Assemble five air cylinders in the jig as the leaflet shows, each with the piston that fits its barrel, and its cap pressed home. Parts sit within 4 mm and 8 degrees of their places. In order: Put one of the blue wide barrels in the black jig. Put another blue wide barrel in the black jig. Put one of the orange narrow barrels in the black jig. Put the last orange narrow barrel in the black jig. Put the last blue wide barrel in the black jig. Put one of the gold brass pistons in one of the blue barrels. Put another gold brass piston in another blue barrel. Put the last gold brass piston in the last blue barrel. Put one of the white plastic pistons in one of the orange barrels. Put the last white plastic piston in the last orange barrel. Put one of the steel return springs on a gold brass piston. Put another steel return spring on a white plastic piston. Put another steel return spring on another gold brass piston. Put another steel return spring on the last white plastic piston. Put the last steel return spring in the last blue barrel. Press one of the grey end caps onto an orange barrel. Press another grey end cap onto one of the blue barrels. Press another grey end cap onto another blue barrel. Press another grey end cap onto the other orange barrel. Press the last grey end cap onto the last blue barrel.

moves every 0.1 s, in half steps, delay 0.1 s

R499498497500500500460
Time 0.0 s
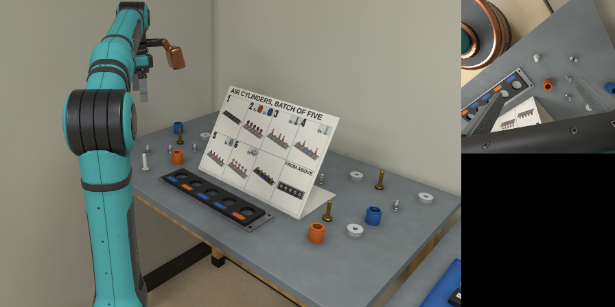C526 R432604559500600500461500592110

R501510509500500500460
R506528526500500500460
R513550557500502500500
R519562588500504500460
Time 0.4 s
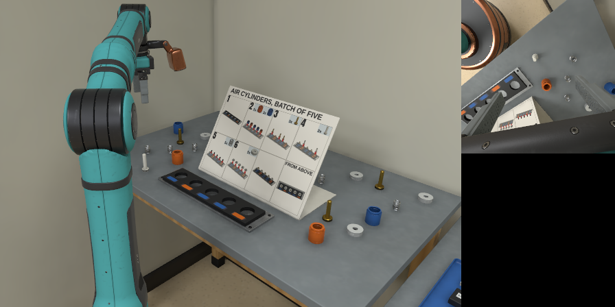C526 R433606562500600500461500592098

R525566610500504500469
R529568620500504500500
R529568622
R524566617503504499500
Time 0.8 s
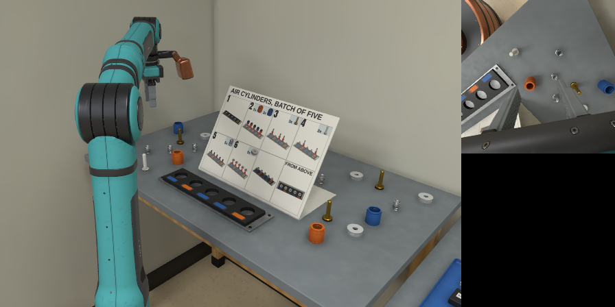C526 R437618580500600499463501593056

R521566616503504499500
R522566614
R525568614500504500500
R528568615500504500500
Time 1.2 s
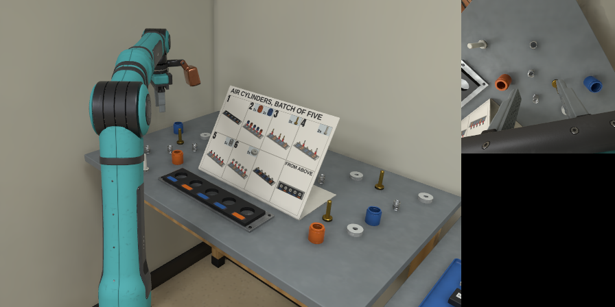C526 R441630600500600500465500594056

R527568617
R526566618503504499500
R524568617503504499500
R525570617
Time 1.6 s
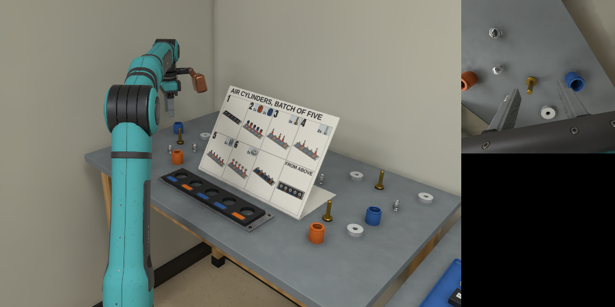C526 R446642621500600499467501595056

R522570603502504501500
R519564582
R513546551
hold
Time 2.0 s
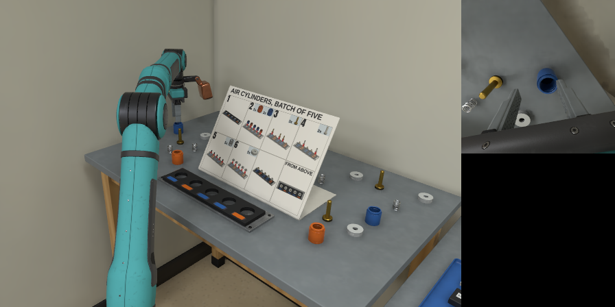C526 R450654638500600500469500595056

R503506505
hold
R499498497
hold
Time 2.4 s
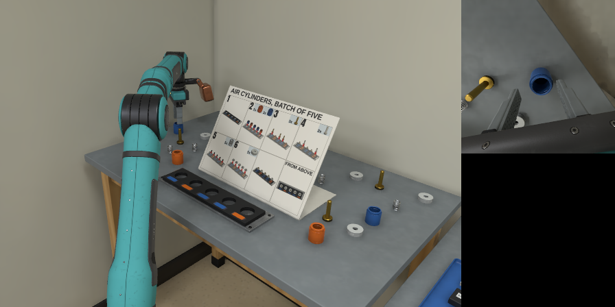C526 R450656640500600500469500595056

hold
R499496497
R497494495
hold
R497494495
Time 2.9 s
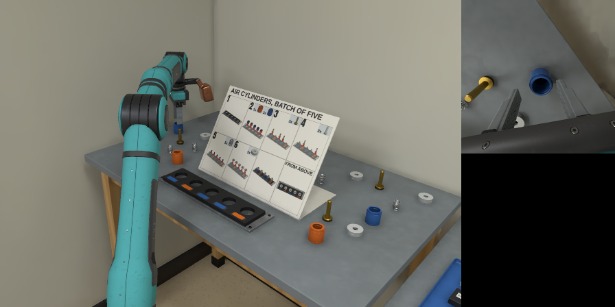C526 R450656639500600500469500595056

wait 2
R499500504
R499508508
R499524508
R500538506
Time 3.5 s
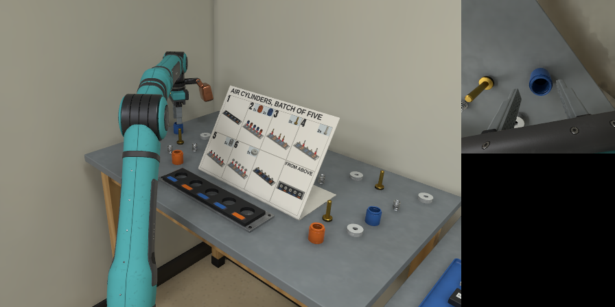C526 R450656640500600500469500595056

R500540500
R500536500
R499520497
R499508497
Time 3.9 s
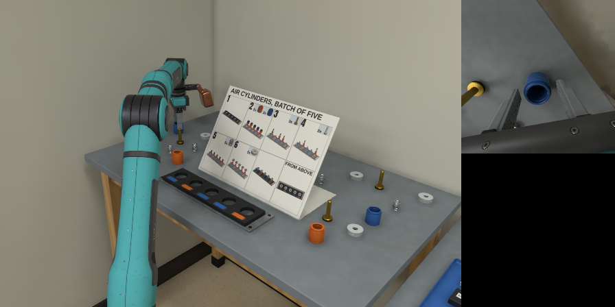C526 R450663641500600500469500595056

hold
hold
R499496497501500498474
hold
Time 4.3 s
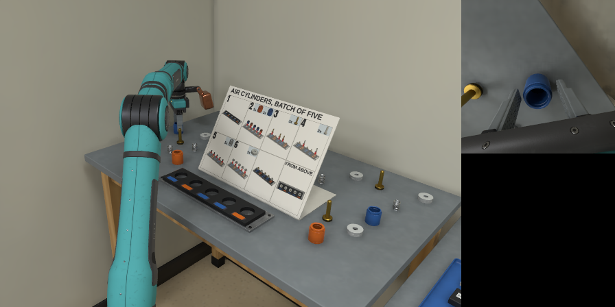C526 R450664641500600500469500595056

hold
hold
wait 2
R498476493500502500500
R495454484500504500500
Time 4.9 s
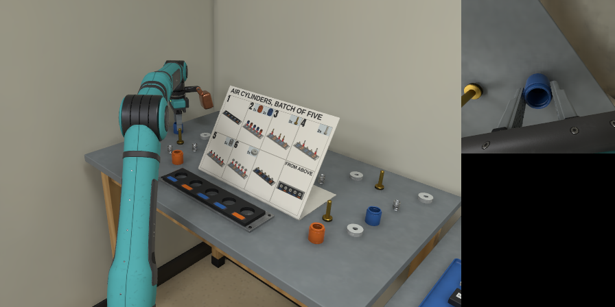C526 R450664641500600500469500595039

R489430456500510500500
R480422429501516498500
R477424403501522496500
R476430388502526494500
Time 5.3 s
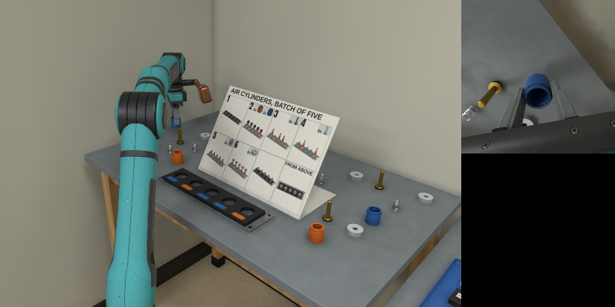C526 R448654634501600500476500597039

R483444379499526494500
R492458372499528494500
R501474367499528494500
R505486362499528492500
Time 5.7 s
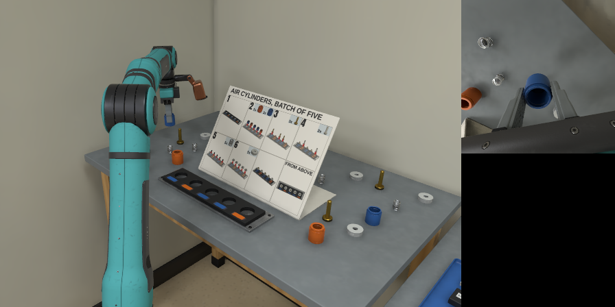C526 R446645614504600501491500600039

R509490358498526492500
R508490360500526492500
R513492362500526494500
R518496363500526496500
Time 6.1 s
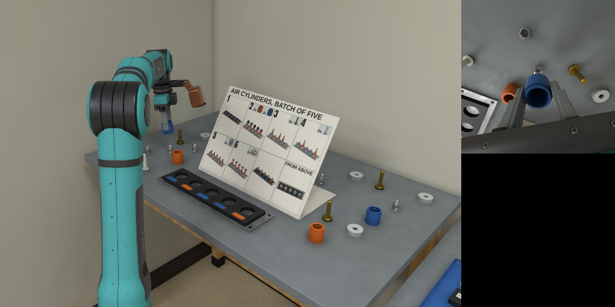C526 R447644590509600500507500600039

R524502363498524498500
R533508364498524502500
R544516370499522506500
R551524375502522508500
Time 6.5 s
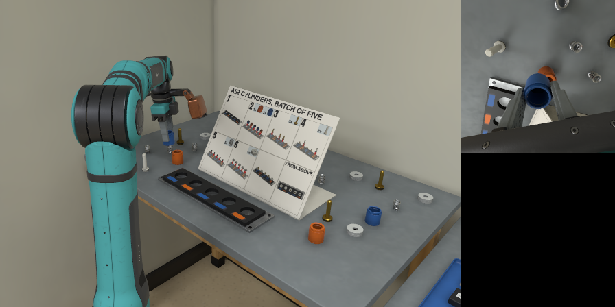C526 R452645568509600498522500598039

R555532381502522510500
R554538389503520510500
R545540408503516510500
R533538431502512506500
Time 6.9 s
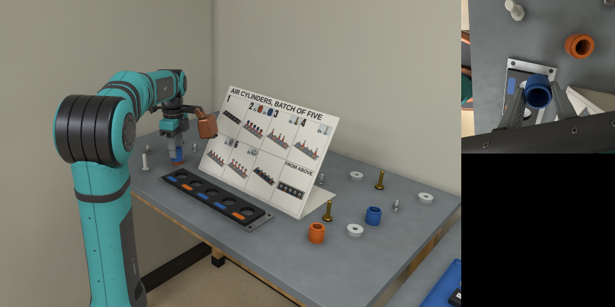C526 R461651548503600499534500594039

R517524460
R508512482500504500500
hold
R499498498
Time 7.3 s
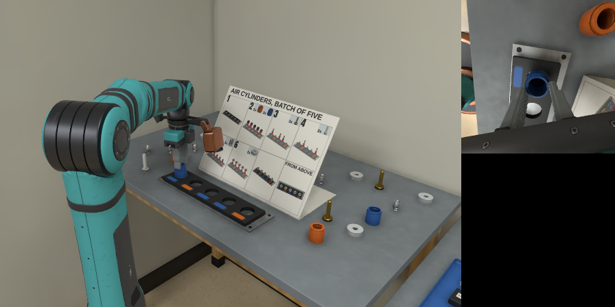C526 R464655542501600500538500593030

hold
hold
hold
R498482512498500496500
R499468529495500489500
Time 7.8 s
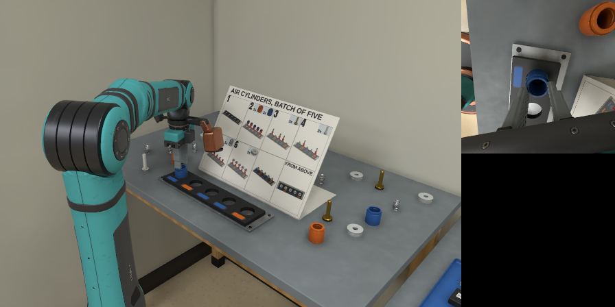C526 R464655542501600500538500592030

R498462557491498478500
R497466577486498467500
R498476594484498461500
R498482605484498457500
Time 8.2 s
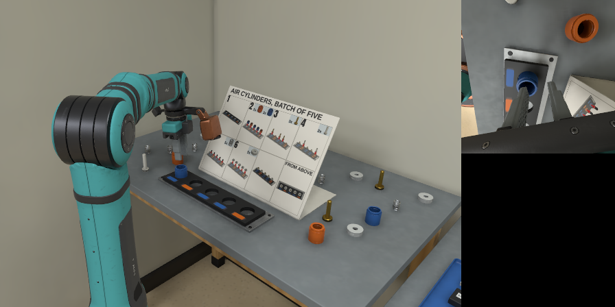C526 R464650549511599495537500593030

R499484611484498457500
R501486613484498457526
R507488617484500459500
R516494622485498461500
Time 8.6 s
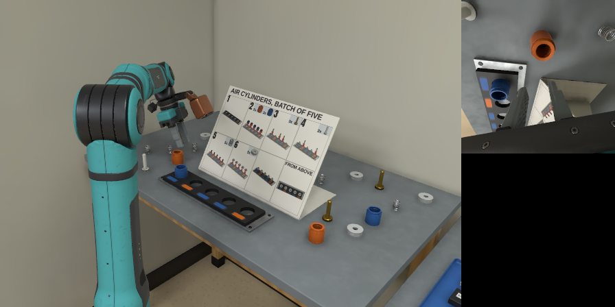C526 R464648568535593486537500593042

R528498626489498466500
R542504626492496473500
R557506621494496481500
R570506615497496488500
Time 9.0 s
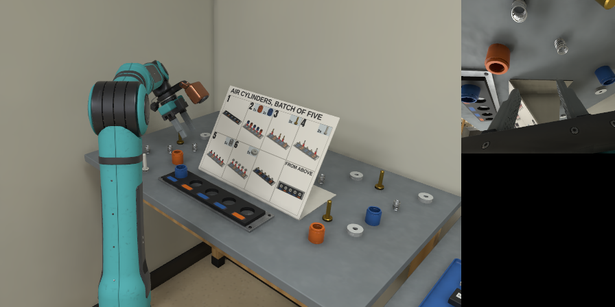C526 R468647589553582480536500593056

R585506602
R597502586503500503500
R611500562506502513500
R619500546509504520500
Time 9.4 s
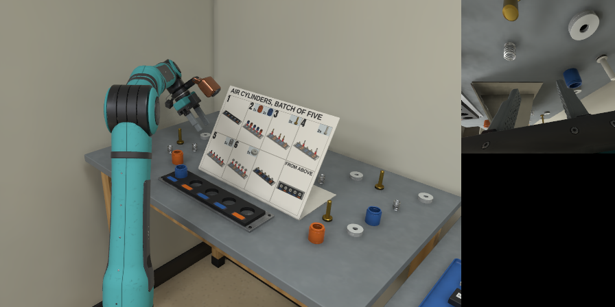C526 R481649607557580479534500594056

R623508530511504526500
R620516523512504526500
R600526516510504522500
R574528512507502516500
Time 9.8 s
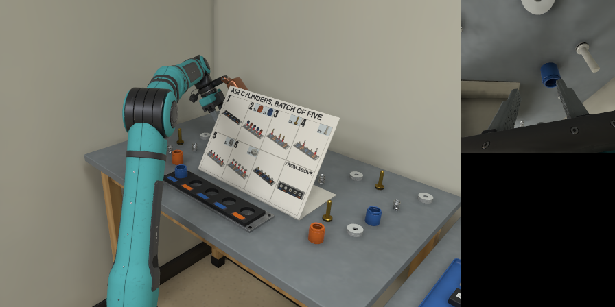C526 R501650614545588482537501593056

R540520506506502508500
hold
hold
hold
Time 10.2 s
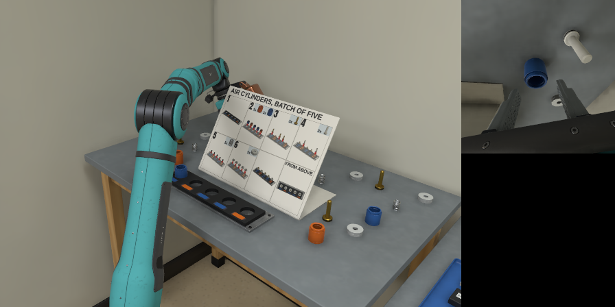C526 R511654616538591484538500592056

hold
R500520496
R499540494
R499552494
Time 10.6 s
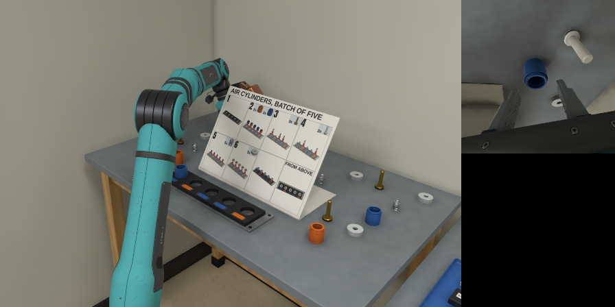C526 R511656616538591485538500592056

R497544495
R498524496
R498510496
hold
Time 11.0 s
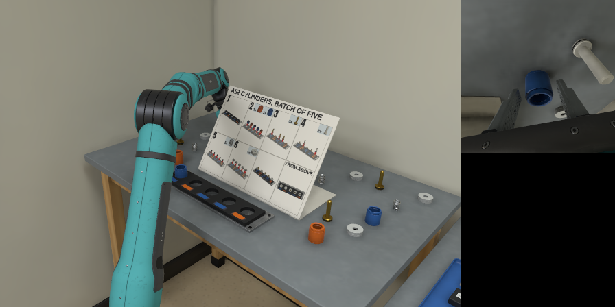C526 R511663615538591485538500592056

hold
R499496498500500500474
hold
hold
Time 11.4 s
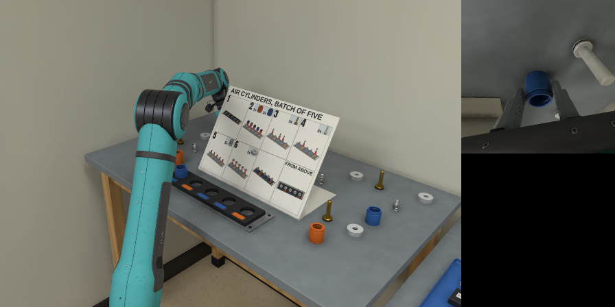C526 R511663615538591485538500592039

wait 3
R496480497
R494462496499500498500
R480444496497498493500
R466436494494498487500
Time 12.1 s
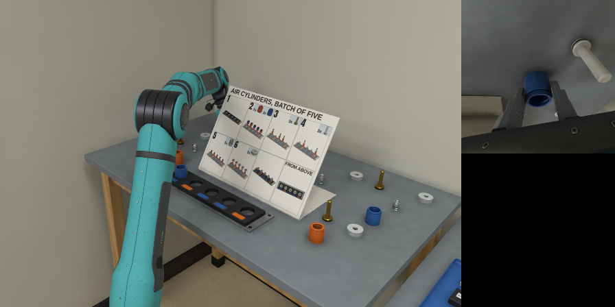C526 R511661615538591484538500592039

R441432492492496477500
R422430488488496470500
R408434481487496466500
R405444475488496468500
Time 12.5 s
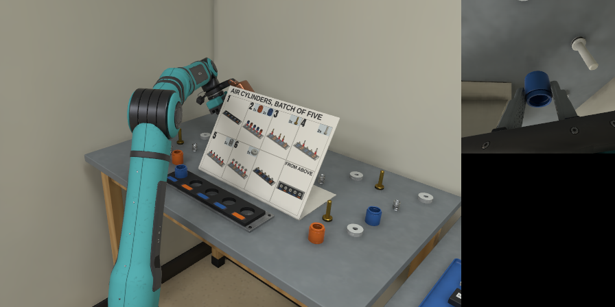C526 R503651614548586481536500593039

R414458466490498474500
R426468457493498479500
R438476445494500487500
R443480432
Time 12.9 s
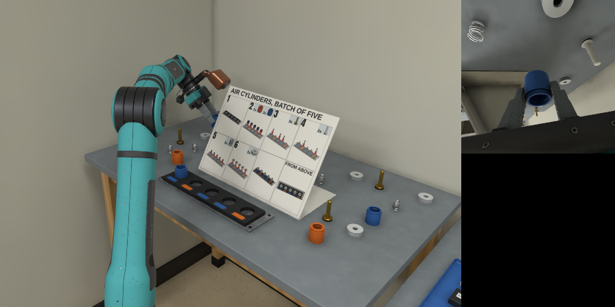C526 R488643610562575477535500594039

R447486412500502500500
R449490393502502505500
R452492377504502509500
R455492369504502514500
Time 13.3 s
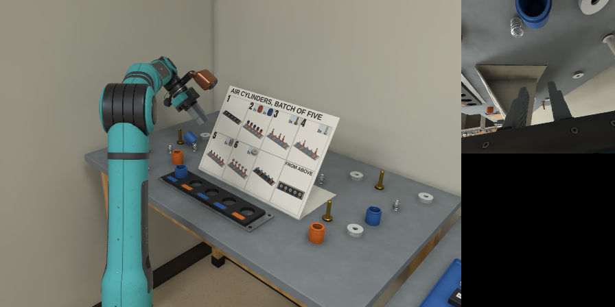C526 R479641597564573477535499594030

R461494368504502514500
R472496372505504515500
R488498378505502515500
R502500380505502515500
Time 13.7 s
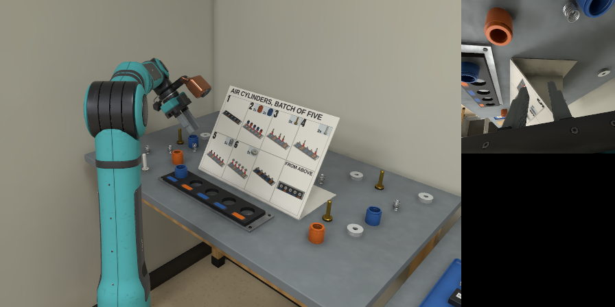C526 R472640575558578478536499593030

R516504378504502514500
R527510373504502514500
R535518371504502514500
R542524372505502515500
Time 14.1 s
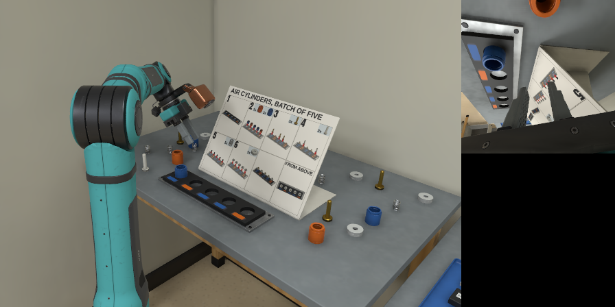C526 R474641555551584480537500593030

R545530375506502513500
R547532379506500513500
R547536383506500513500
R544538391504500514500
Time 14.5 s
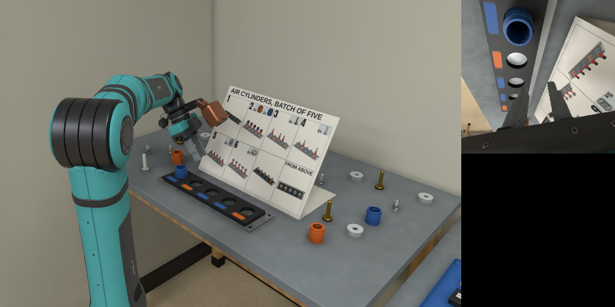C526 R482647534544588482538500593030

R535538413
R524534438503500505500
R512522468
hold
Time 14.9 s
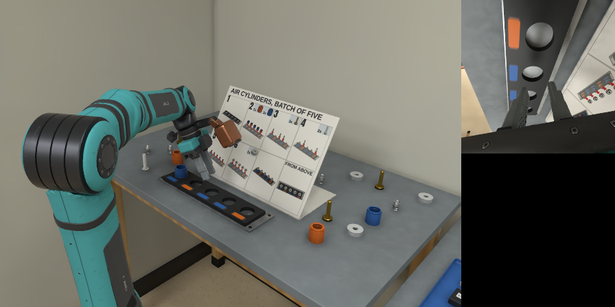C526 R488653518538591484538500593030

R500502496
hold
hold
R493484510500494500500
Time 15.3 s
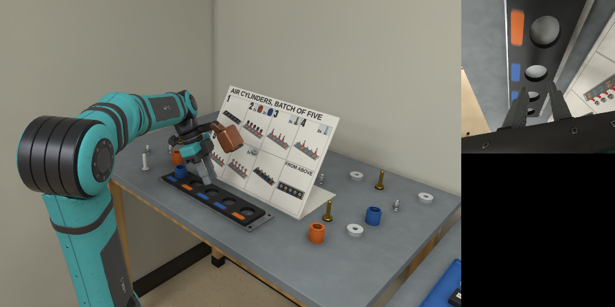C526 R489655516538591485538500593030

R487470524500484500500
R476464544500470500500
R469468556499460498500
R463476567499454498500
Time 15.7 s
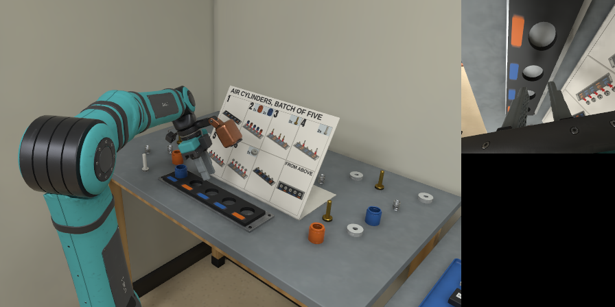C526 R487652520539591488530500595030

R461482572499452498500
R459484575502450498500
R461486575502450500500
R460488573502450500500
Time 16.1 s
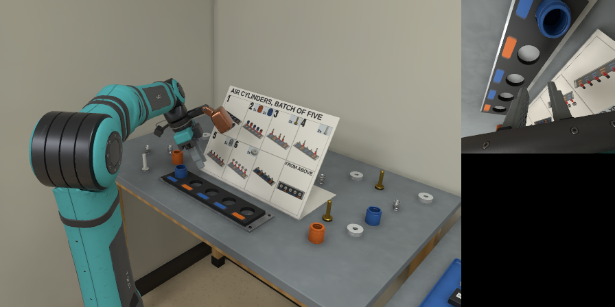C526 R481648532542591498503501600030

R460488574502450500500
R459488575502450498500
R459488577502450498526
R459488577502452500500
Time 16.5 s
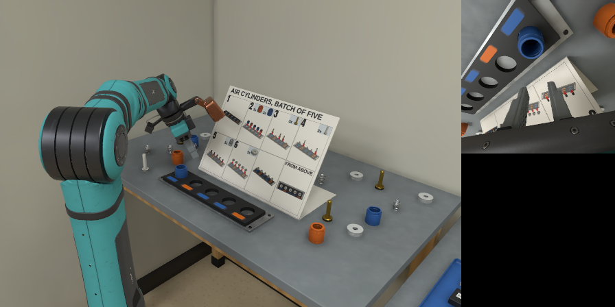C526 R475647545541590510474501597030

R458488577502452501500
R458490576501450503500
R461492577501450503500
R467496577497450505500
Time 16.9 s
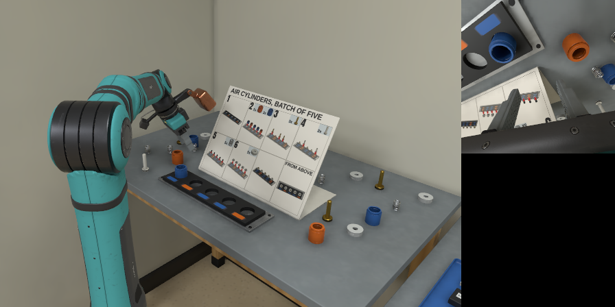C526 R468645558537590522448501585056

R474500576496452507500
R483504578492454511500
R492506578488454513500
R501508578486456514500
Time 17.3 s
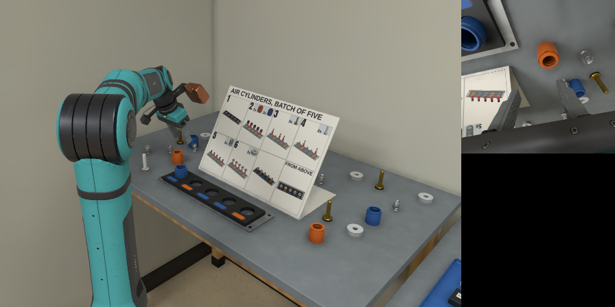C526 R463645572526592528426501567056

R508514577482456513500
R509516576479458513500
R510516575479458511500
R511518574478458510500
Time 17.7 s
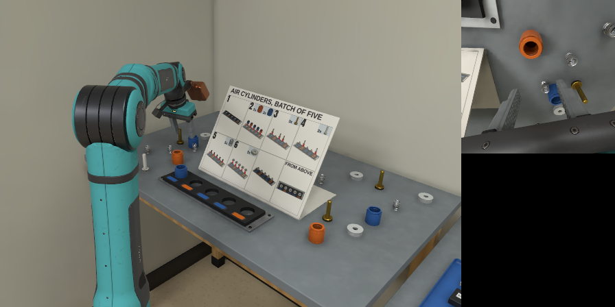C526 R463647585513597523411501546056

R514518573477458508500
R515520572475458507500
R516520571475460506500
R512522561479466505500
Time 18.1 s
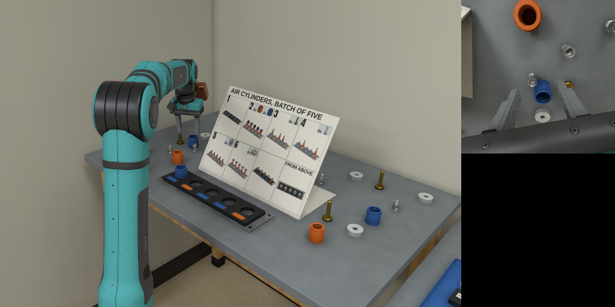C526 R466651598503599511402500522056

R510522547484474503500
R505516526492484501500
hold
hold
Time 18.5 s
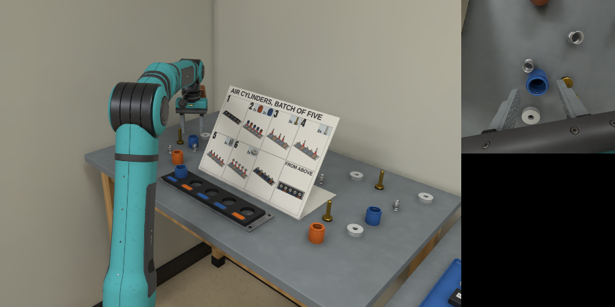C526 R468655607500600500400500505056

hold
hold
R502520498
R502538498
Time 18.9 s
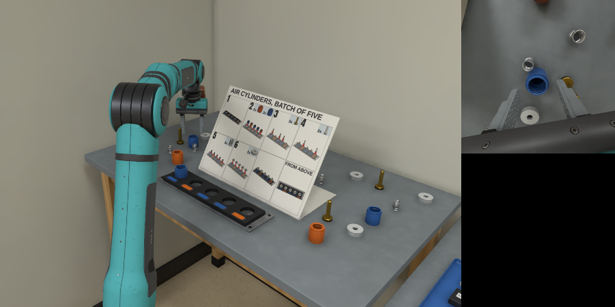C526 R468655607500600500400500504056

R502550496
R500542498
R500526496500500500500
hold
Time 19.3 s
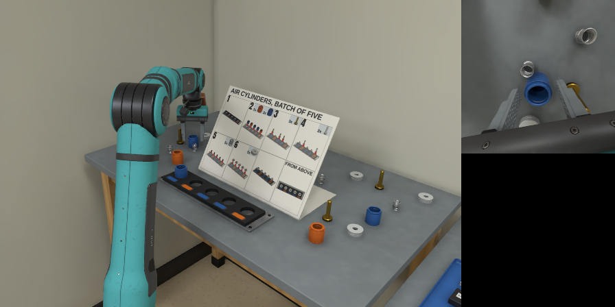C526 R468663607500600500400500504056

hold
hold
R498496498500500500474
hold
hold
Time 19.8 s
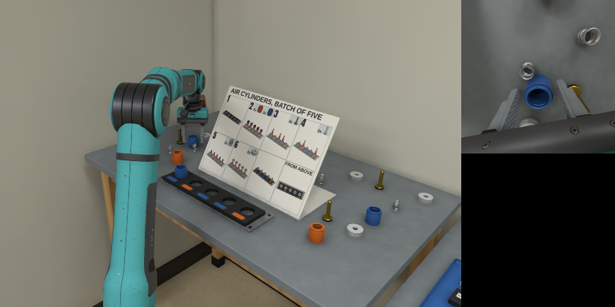C526 R468664607500600500400500504050

hold
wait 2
R500474498
R498450496
R496434490502498500500
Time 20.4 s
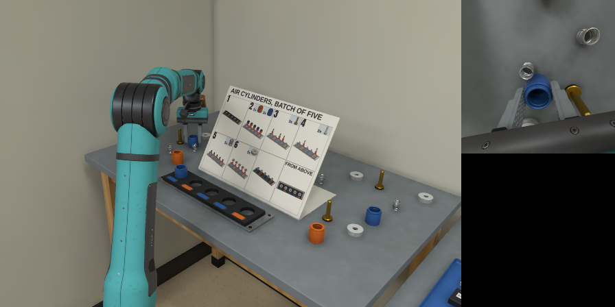C526 R468664607500600500400500504039

R493436480504494500500
R493444468504492500500
R495450456504492500500
R495456436502492500500
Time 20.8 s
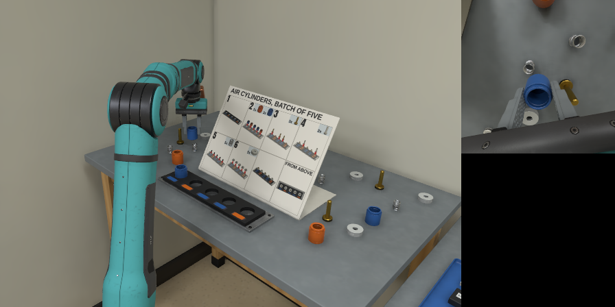C526 R467654605500600501400500501039

R498462416500490500500
R503468394498488500500
R507472376498486500500
R510478364496484500500
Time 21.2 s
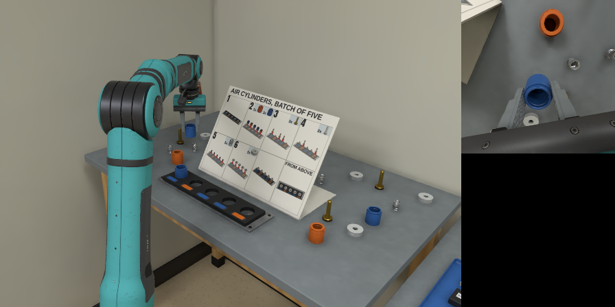C526 R467648593500600502400500496039

R511482358498484500500
R514488361498484500500
R522492364498484500500
R530496371498484500500
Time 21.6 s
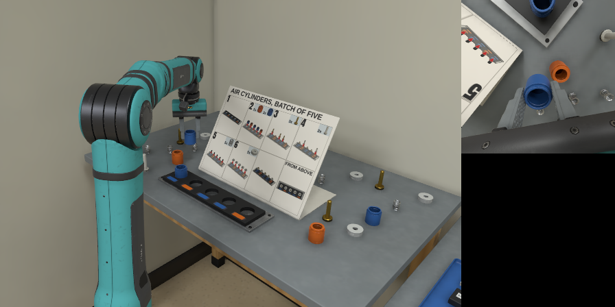C526 R469645570500600501401500486039

R538502377498484500500
R543508378498484500500
R549514375498482500500
R551522372499482498500
